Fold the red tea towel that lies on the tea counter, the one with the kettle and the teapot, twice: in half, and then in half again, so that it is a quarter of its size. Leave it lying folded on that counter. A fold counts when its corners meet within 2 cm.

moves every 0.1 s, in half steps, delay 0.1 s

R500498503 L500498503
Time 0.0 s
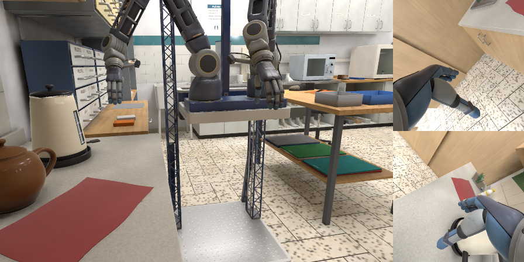C515 R430530476500600500518500402081t513490603i518589604m503590605r489590602e469420515 L548529427500600500482500598081t513510603i518411604m503411605r489410602e563418501

R503500491503504503500 L496502504500504497500
R504504473509508506500 L487510504497508494500
R507510450514514511500 L480520506496514490500
R508514432518520515500 L473526507494522489500
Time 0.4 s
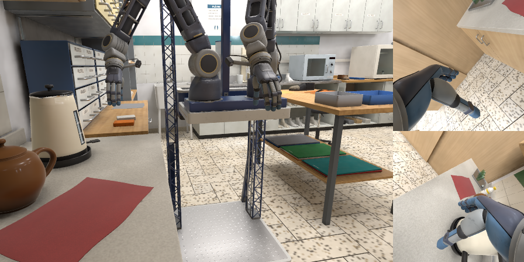C515 R431531472497600505514505401081t513490603i518589604m503590605r489590602e471419513 L546530428503600499486501599081t513510603i518411604m503411605r489410602e563419500

R509516419518524515500 L469530509493526490500
R511518409516528515500 L466534509494528492500
R511520404511530514500 L466534509493530493500
R511520401504532510500 L466532509493530496500
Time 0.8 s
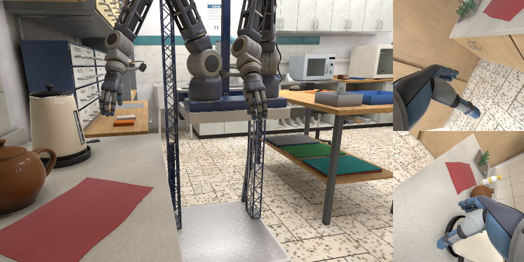C515 R433536454488597519494518402081t513490603i518589604m503590605r489590602e474420503 L539538429510599494506506600081t513510603i518411604m503411605r489410602e560422494

R509518405497534506500 L468530510494530500500
R507518411490536501500 L470530510494532503500
R505516418487534499500 L473528507496532504500
R505514426486532497500 L473526507496530507500
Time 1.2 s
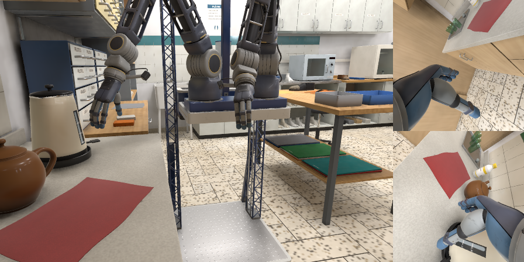C515 R434540435490597520471516406081t513490603i518589604m503590605r489590602e475425489 L533544430509599488526510596081t513510603i518411604m503411605r489410602e562427486

R508512429484532496500 L475526509496530507500
R504512434482534496500e445534496 L476524510496530510500
R505512435482532496500e449536492 L477520511496530510500
R504510436482532496500 L479518513494528511500
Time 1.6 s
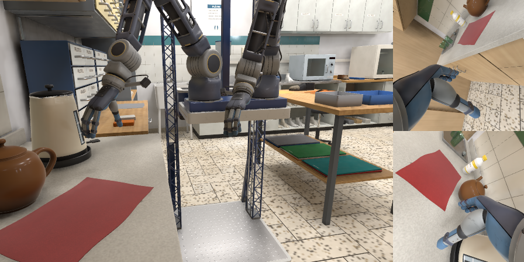C515 R436544417497600509446506416081t513490603i518589604m503590605r489590602e467431485 L527550431499599483549515586081t513510603i518411604m503411605r489410602e568433478

R505512435483532497500 L479516513494528511500
R507514433484532499500 L480514514493528513500
R508514432487534499500 L479512516494528514500
R508516432489534497500e501544448 L480512517493528516500
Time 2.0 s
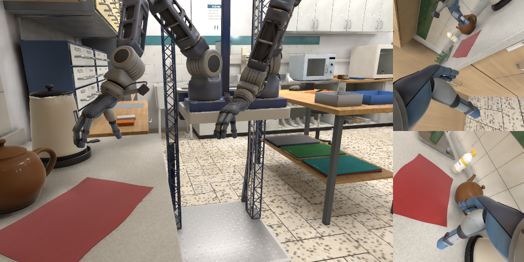C515 R438547404501600499429499429081t513490603i518589604m503590605r489590602e462439478 L522554433488597480563523574081t513510603i518411604m503411605r489410602e576439471

R505518429492534500500e503550443 L482512516492526517500
R505520426494536500500e510556436 L482512516492526517500
R509522422497536500500e517564432 L482510513490524516500
R508526424501536501500e518576431 L483510514489524517500
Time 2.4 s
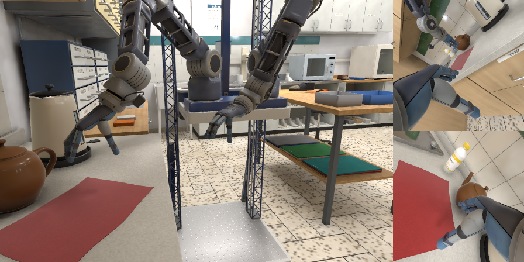C515 R439552386500600492411497454081t513490603i518589604m503590605r489590602e464449465 L516557436471593478574536557081t513510603i518411604m503411605r489410602e585449464

R508528426506534500500 L485510516490522518500
R507528428508534500500 L486510514492520517500
R507524439507528501500 L487508513492518514500
R507518456504520501500 L492504509493512510500
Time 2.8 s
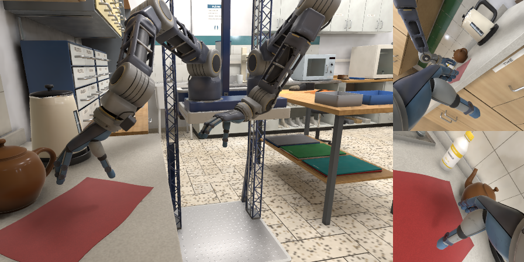C515 R441559370499600498402499478081t513490603i518589604m503590605r489590602e468468451 L512559439456587477577549542081t513510603i518411604m503411605r489410602e593459459

R501508476503512500500 L494502506494506506500
R500502492501504501500 L499500504
hold
hold
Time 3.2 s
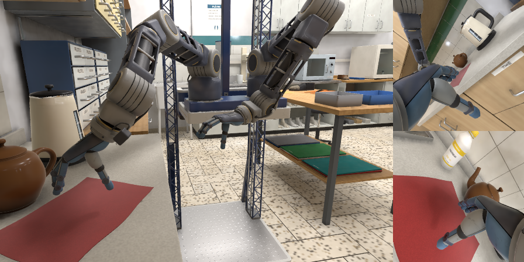C515 R442561365498600500401498485081t513490603i518589604m503590605r489590602e473479445 L511560440452585476576553537081t513510603i518411604m503411605r489410602e595464457

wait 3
R500496503
R500494506 L500496503
hold
L500498503
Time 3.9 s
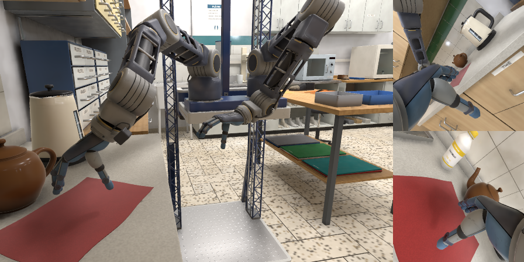C515 R442560365498600500401498485081t513490603i518589604m503590605r489590602e472478445 L511559440452585477576553537081t513510603i518411604m503411605r489410602e595464457

hold
hold
R501512510
R503534523
R502546530
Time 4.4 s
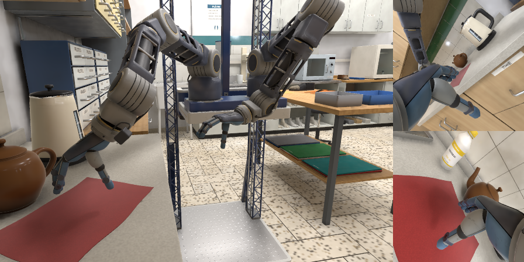C515 R442561365498600500401498485081t513490603i518589604m503590605r489590602e472478445 L511559440452585477576553537081t513510603i518411604m503411605r489410602e595464457

R502546527
R503534520
R501516510
R500506506
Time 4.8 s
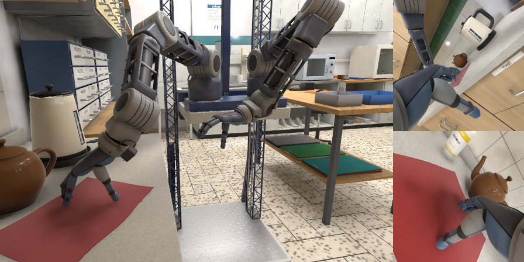C515 R442570371498600500401498485081t513490603i518589604m503590605r489590602e471479445 L511559440452585477576553537081t513510603i518411604m503411605r489410602e595464457

R500502503
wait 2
R501500501
R501502501
hold
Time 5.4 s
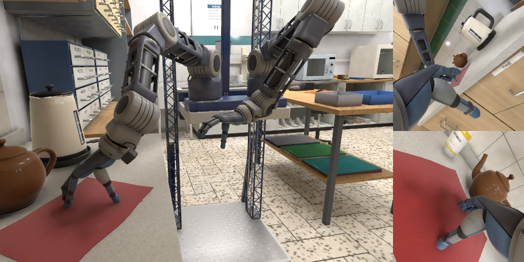C515 R442572371498600500401498485081t512489603i518589604m503590605r489590602e471480445 L511559440452585477576553537081t513510603i518411604m503411605r489410602e595464457

R500502503
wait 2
R504502507500498500500
R514502523500490500500
R527502544500482500500
R537502565500474500500
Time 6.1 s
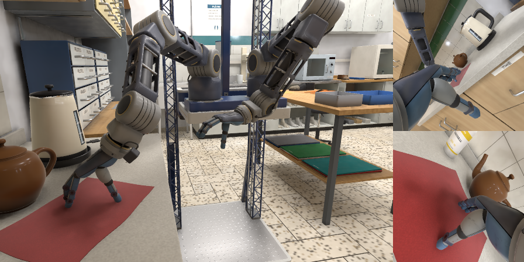C515 R443572372498600499401498484081t513489603i518589604m503590605r489590602e471477446 L511559440452585477576553537081t513510603i518411604m503411605r489410602e595464457

R546504576500470500500
R549504582500468500500t499501500
R550504583501466499500
R550504583503466500500
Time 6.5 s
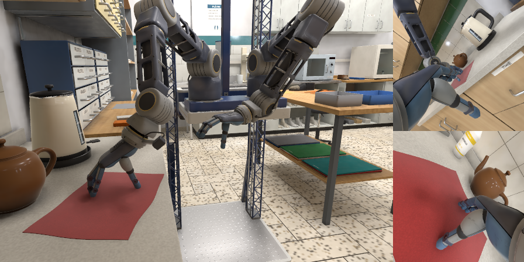C515 R452572387498600499408498462081t513489603i518589604m503590605r489590602e471463452 L511559440452585477576553537081t513510603i518411604m503411605r489410602e595464457

R549504576501468501500m500498501
R537504562500476500500
R526504545500484500500
R514506525500490500500t498501500m500497501
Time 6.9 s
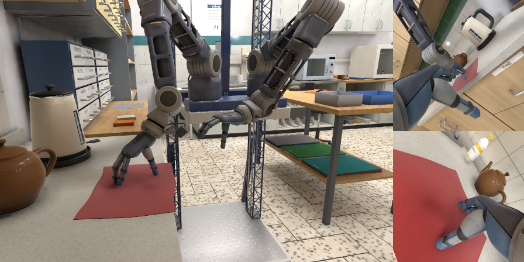C515 R461572402498600499418498442081t513490603i518589604m504591605r489590602e472454457 L511559440452585477576553537081t513510603i518411604m503411605r489410602e595464457

hold
hold
Rm500496500
hold
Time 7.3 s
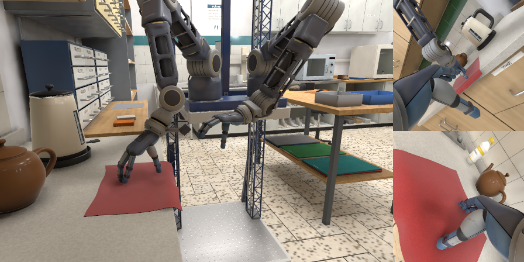C515 R462572405498600499421498439081t513490603i518589604m503592605r489590602e471453458 L511559440452585477576553537081t513510603i518411604m503411605r489410602e595464457

R504504504t499506502i500497501m500493500r500497500 L499498501t500497501i500503501m500504500r500504500
R504486499t500518502i500488501m500486500r500488500e500492506 L494498500500502500500t500489501i500512501m500512500r500512500
R504464490e510478513 L487500499500504503500t500488501m500512500r500512500
R514450466497502503500i500488500m500487500r500489500e530476504 L479500496500504503500t500487500i500512500m500512500r500512500
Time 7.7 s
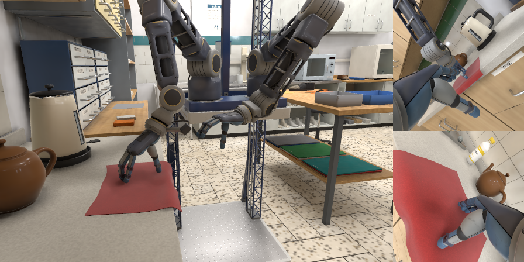C515 R463571405499600499421499439077t512495604i518585605m503585605r490586602e471452458 L511559440452585477577553536080t513507604i518415605m503415605r490414602e595464457

R529448442494506509500t500507499i500490499r500489500e544486487 L475500494500504503500t500490500i500510500m500511500r500511500
R541460422492510514500i500496500r500495500 L470500490499506504500t500497500i500502500m500502500r500506500
R546476413490512516500i500495500m500495500r500495500 L465502490499508504500t501484499i500510499m500506499r500505500
R553486418487512518500t501513499i500494500r500497500 L459504487499508504500t500497500i500501500m500501500
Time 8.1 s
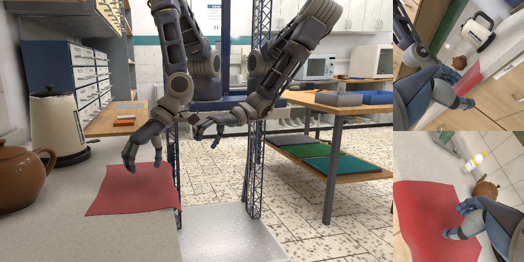C515 R468562393493600496418492443050t513509604i518571605m503572605r490572602e480449456 L505560438449583479577555533053t513494605i518429606m503428605r490429602e593467455

R558490425486514523500t500501500i500498500m500498500r500498500 L456502488499508504500t501481497i500510499m500507499
R558496450486514526500t500499500m500499500r500498500 L456502488497508506500t499504500i500499500m500502500
R554502477486512528500 L459502487497508506500
R549506495486512531500 L460502489499508504500t499509501
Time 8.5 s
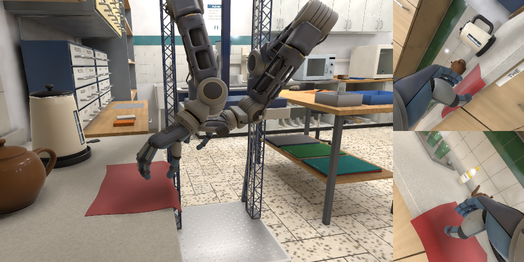C515 R478560378479597489416476451041t513515604i518567605m503569605r490570602e494458446 L497560435446582481577558528037t513482604i518434605m503432605r490431602e589472453

R548508503486512531500t500498500e565550471 L465502490499508504500
R547510504485512530500e562554474 L470502493499506504500
R544510504486512528500e561556478 L475502494
R538506504489510523500 L482500496499504501500
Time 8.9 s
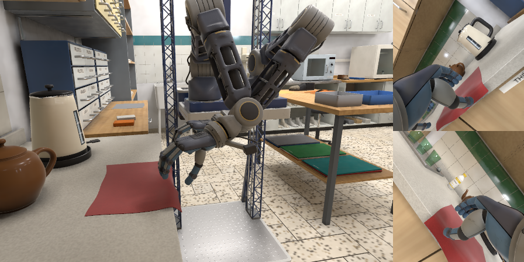C515 R488561377457589482420454463046t512511604i518569605m504569605r490569602e509468440 L489561432442580483576560523045t512490605i518432605m503432605r490431602e585477451

R525504503493506516500 L487498496
R513502501496504510500 L493498499
hold
hold
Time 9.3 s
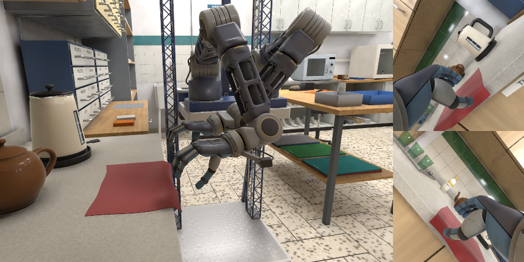C515 R495563377443579479426439472046t512510604i518569605m504569605r490569602e517476438 L485562431441579484576561521045t512490605i518432605m503432605r490431602e583478450

R500496503
hold
hold
R496516499t500496500i500503500m500504500r500504500 L494518500t500503500i500497500m500497500r500497500
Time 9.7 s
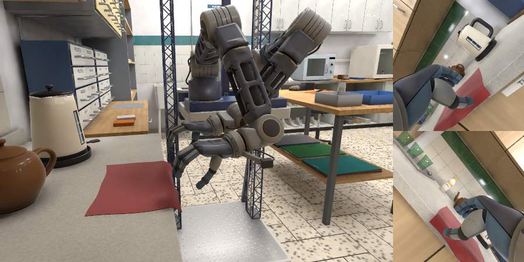C515 R495563377442579479426439472046t512510604i518569605m504569605r490569602e517476438 L485562431441579484576561521045t512490605i518432605m503432605r490431602e583478450

R489534494t500494500i500505500m500506500r500506500 L490536499t500506500i500494500m500494500r500495500
R484548490i500505500 L486550497r500495500
R480550489 L482554493
R465542490 L467546493
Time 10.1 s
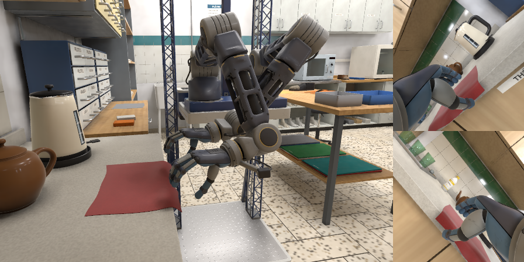C515 R493569376442579479426439472055t512505604i518573605m503574605r490574602e517482437 L483569430441579484576561521054t512494605i518427605m503427605r490427602e581485448

R453526490 L453530493499500501500
R456512493 L455514495
R467504496t500502500r500497500 L467504496i500501500r500503500
R483498500t500507500i500497500m500498500 L484496499t501495500i500503500m500502500
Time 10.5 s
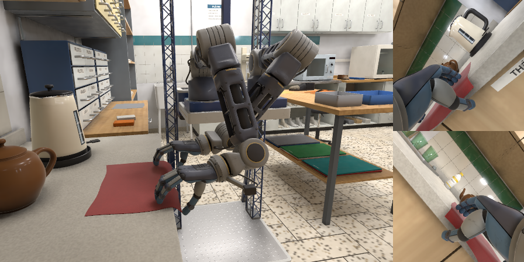C515 R485576373442579479426439472057t512504604i518574605m503574605r490575602e513488435 L475576428440578484576562521057t512495605i518426605m503426605r490425602e574493447

R499494501t500505500i500495500m500495500r500496500 L499492501i500505500m500505500r500504500
R506492503t500504500r500496500 L503492503r500503500
R507492504t500502500i500499500m500499500r500495500 L506492503t500498500m500501500r500506500
R506490506t500507500i500497500m500499500r500495500 L506492503t500493499i500505500m500501500r500506500
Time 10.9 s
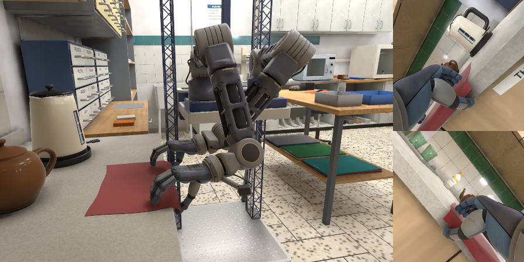C515 R483576373442579479426439472049t512509604i518571605m503572605r490571602e512488435 L473576428440579484576562521050t513492605i518429605m503429605r490429602e572493447

R504490504t500504500i500495500m500495500r500495500 L506492503t500496500i500505500m500505500r500505500
R506490503t500504500m500495500r500496500 L504492504t500496500i500505500m500505500r500504500
R506492503t500503500i500495500m500495500r500495500 L504492504t500496500i500505500m500504500r500505500
R504492504t500504500i500495500m500495500r500496500 L506490503i500505500m500504500
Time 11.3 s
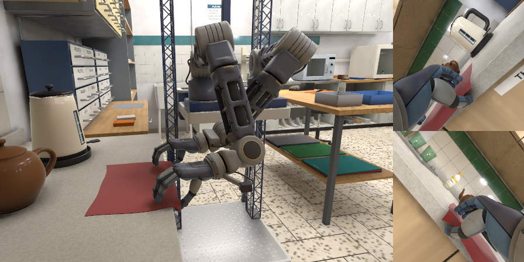C515 R484574373442579479426439472041t513514604i518567605m504568605r490566602e513486436 L474574428440578484576562521041t513487604i518435605m503432605r490435602e573492447

R504492504i500495500m500495500r500495500 L506490503t500496500i500505500m500504500r500505500
R506490503t500503500i500495500m500495500r500495500 L506492503t500496500i500505500m500504500r500504500
R506492503t500503500i500495500m500495500r500495500 L506492503i500505500m500504500r500505500
R504492504t500504500i500495500m500495500r500495500 L504492504t500496500i500505500m500504500r500504500
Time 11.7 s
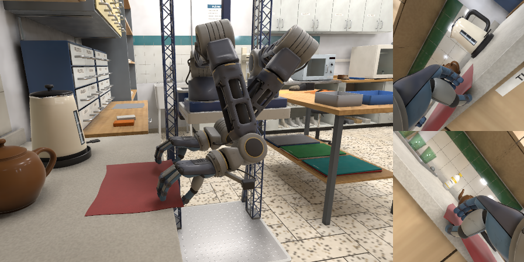C515 R485573374443579479426439472031t513518604i518560605m504561605r490559602e513485436 L475573428440578483576562521031t513483604i518441605m504438605r490441602e574490447

R503490503t500509500i500495500m500495500r500494500 L504492504t500494500i500505500m500510500r500505500
R503490503t500504500i500495500m500495500 L503492503t500496500i500505500m500504500r500504500
R501492504t500505500i500495500m500495500r500494500 Lt500491500i500505500m500505500r500505500
R497494503t500503500i500495500m500495500 L499494501t499496500i500505500m500504500r500505500
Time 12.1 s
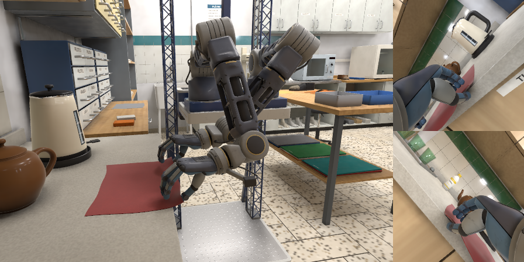C515 R486571374442579479426439472018t513524604i518554605m504556605r490553602e514484436 L476571429440578483576562521018t513477604i518447605m504446605r490446602e575489447

R496494501t500504500i500494500m500495500r500494500 L496494501t499496500i500505500r500505500
R496494501t500504500i500494500m500495500r500494500 L494494503t500496500i500505500m500504500r500505500
R497494503t500504500i500494500m500495500r500494500 L496494501t500496500i500505500m500505500r500506500
R497496503t500504500i500494500m500495500r500494500 L499494501t500495500i500505500r500506500
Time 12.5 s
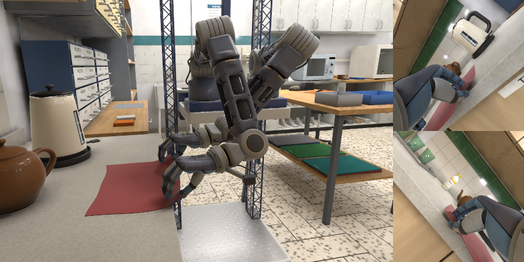C515 R486570374442579479426439472009t513528604i518548606m504550605r490547603e513483436 L475570429440579484576562521009t512472605i518453605m504450605r490452602e575488448

Rt500504500i500494499m500495500r500494500 Lt500495500i500506499m500505500r500506500
Rt500505500i500494498m500495500r500495499 Lt500495500i500506499m500505500r500506500
Rt500505500i500495498m500495500 Lt500494500i500506498m500505500
Rt500506500m500495500 Lt500492499m500505500
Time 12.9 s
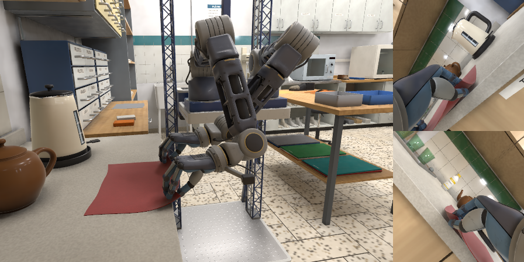C515 R485570374442579479426439472000t513531605i518543606m504544606r490540603e513482436 L475570428440578484576562521001t513469605i518456606m504455605r489459603e575488448

Rt500505499i499499500m500499499 Lt500491499m500505500
Rt501510497i499495499m500497498 Lt501492498i499502499m500501499
Rt502515495i499492497m500495497 Lt501488496i499505498m500503498
Rt502516494i499490496 Lt502482494i499509497m500506497
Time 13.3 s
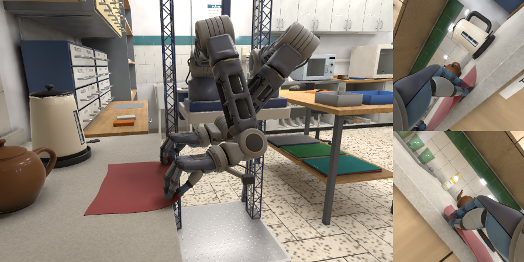C515 R485570374442579479426439472000t512532605i518543606m503542606r490538602e513482436 L475570428440578484576562521000t512468606i518457606m503457606r490462603e575488448

Lt502481494i499510496
hold
hold
hold
R497476500 L497478503
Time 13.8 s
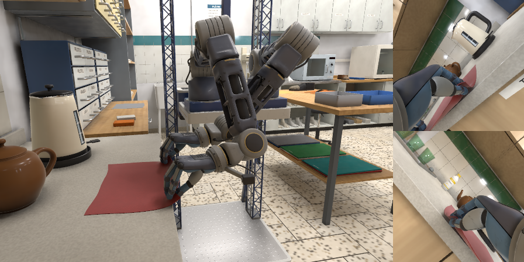C515 R485570374442579479426439472000t511533605i518543606m503541605r490538602e513482436 L475570428440578484576562521000t512466606i519458605m502458606r490462603e575488448

R494450500 L496454504
R490424499 L493428504e509444511
R487410499 L492412503e509430517
R483402497 L489404503500500497500e507426521
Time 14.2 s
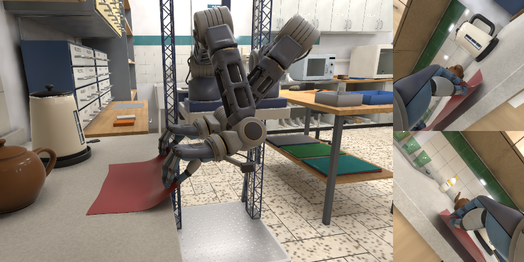C515 R484561374442579479426439472000t511533605i518543606m503541605r490538602e512475438 L474561429440578483576562521000t512466606i519458605m502457606r490462603e575480449

R479400496 L487402501e509424525
R476400496 L483402500m502506497
R472402497 L477404500
R462412496e472448531 L470410499
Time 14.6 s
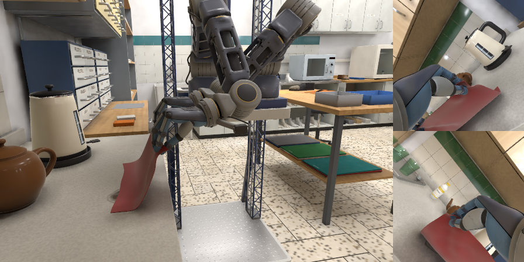C515 R480540373442579479426439472000t511533605i518543606m503541605r490538602e508459445 L471540428441579483576561521000t512466606i519458605m502457607r490462603e576464454

R453432493 L462428499
R443490492499500501500 L450486496
R439546490 L442544493
R438576489 L438574492
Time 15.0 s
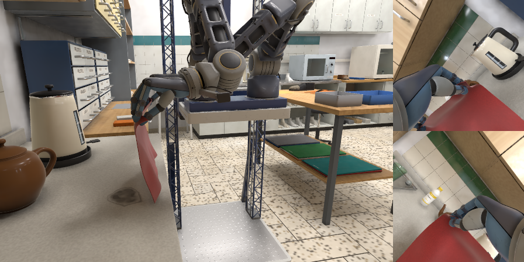C515 R471526371442579479426439472000t511533605i518543606m503541605r490538602e502452449 L464527427441579483576561521000t512465606i519458605m503457607r490462603e572458458

R439576490 L439578493
R441578492 L439580493
R448578493 L445580493
R482576499496498504500 L470582499499500504500
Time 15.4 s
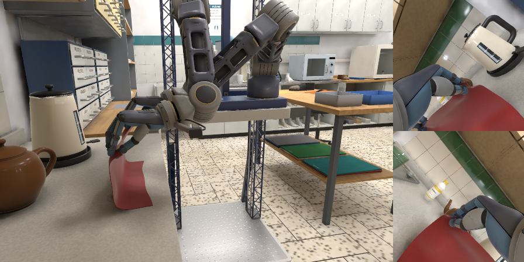C515 R456545368442579479426438472000t511533605i518543606m503541605r490538602e497464443 L450544424441579484576561521000t512465606i519458605m503457607r490462603e559473453

R518570504494498509500 L499580504497498509500
R534554505497500509500 L514564506497498511500
R530534507499500507500 L518544507497500509500
R518514504 L514522506
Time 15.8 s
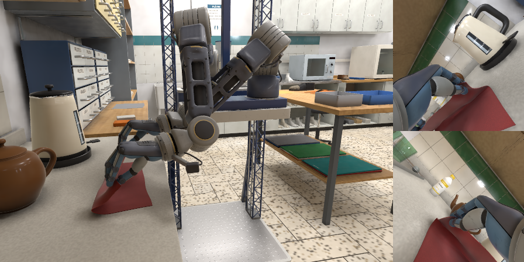C515 R456560368439576477429435473000t511533605i518543606m503541605r490538602e499477438 L447559424437576482573565521000t512465606i519458605m503457607r490462603e555488450

R506502503499500501500
L500500503
hold
hold
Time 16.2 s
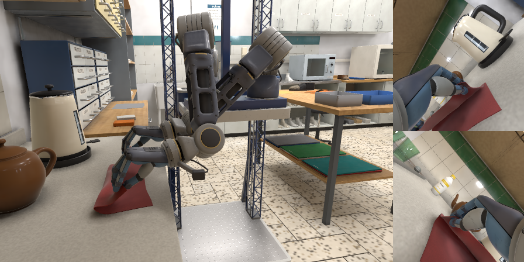C515 R459562369438574476430433474000t511533605i518542606m503541605r490538602e500480437 L448562424436575482572566520000t512465606i519458605m503457607r490462603e556491449

hold
hold
hold
L500498503
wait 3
R509490508500494500500 L499492507500496503500
R518486515500490500500 L499486510500490503500
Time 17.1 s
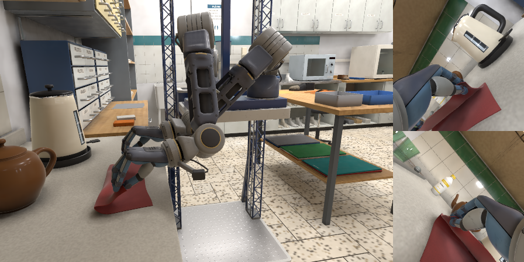C515 R459562369438574476431433473000t511534605i518542605m503541605r490538602e500480437 L448562424436575482572567520000t512465606i519458605m503457607r490462603e556491449

R524494518500490500500e501482504 L501492513500488500500
R526506517500492500500 L507506513500490500500
R521520513 L513522510
R518528507 L517530506
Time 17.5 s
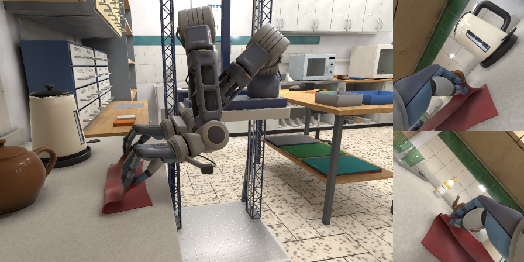C515 R463562372439574472432433469000t511534605i518542605m503541605r490538602e501476438 L448562426437574477570567525000t512465606i519458605m503457607r490462603e554488450

R514532506 L516532504
R510526504 L510526504
R506514503 L504516504
R503504503
